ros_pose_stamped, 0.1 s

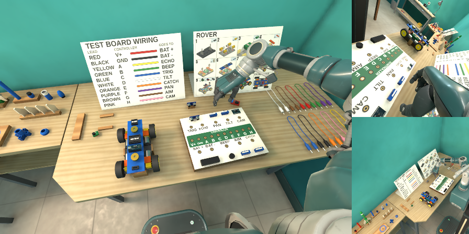R 523 -288 856, -2 -1 -100, -17 99 0, 37, tips 15 11 124, 15 83 125, 6 43 74, -10 40 66, -21 39 60. Base. Head -10 54. Camera 125 -17 1358, 57 -9 -81, -17 -99 0
pose: {position: {x: 0.5232, y: -0.2882, z: 0.8565}, orientation: {x: 0.086, y: -0.996, z: 0.002, w: 0.008}}
gripper: {position: 0.0370}
thumb: {thumb_x: 0.0153, thumb_y: 0.0110, thumb_z: 0.1244}
index: {index_x: 0.0151, index_y: 0.0826, index_z: 0.1254}
middle: {middle_x: 0.0064, middle_y: 0.0435, middle_z: 0.0744}
ring: {ring_x: -0.0097, ring_y: 0.0402, ring_z: 0.0662}
little: {little_x: -0.0214, little_y: 0.0393, little_z: 0.0600}
base: {forward: 0.0000, left: 0.0000, turn_left: 0.000}
head: {pan: -0.167, tilt: 0.950}

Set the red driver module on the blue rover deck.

pose: {position: {x: 0.5431, y: -0.3340, z: 0.8436}, orientation: {x: -0.080, y: -0.997, z: 0.002, w: 0.004}}
gripper: {position: 0.0367}
thumb: {thumb_x: 0.0152, thumb_y: 0.0120, thumb_z: 0.1245}
index: {index_x: 0.0148, index_y: 0.0832, index_z: 0.1251}
middle: {middle_x: 0.0065, middle_y: 0.0435, middle_z: 0.0748}
ring: {ring_x: -0.0097, ring_y: 0.0402, ring_z: 0.0664}
little: {little_x: -0.0212, little_y: 0.0393, little_z: 0.0601}
base: {forward: 0.0001, left: -0.0001, turn_left: 0.000}
head: {pan: -0.169, tilt: 0.949}
